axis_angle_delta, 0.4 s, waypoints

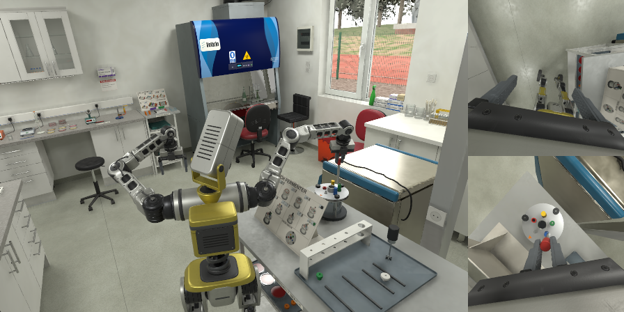R 327 -692 353, 29 -7 -96, -19 -98 2, 17. L 407 165 373, 0 0 -100, 0 -100 0, 110. Base. Camera -980 8 1004, 92 -10 -39, -14 -99 -7

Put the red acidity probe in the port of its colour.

right position: 7.5 3.5 -3.5; rotation: 0.05 0.05 1.00 20.5; gripper: 0.0
left position: 0.0 0.0 0.0
base: 0.0 0.0 0.0
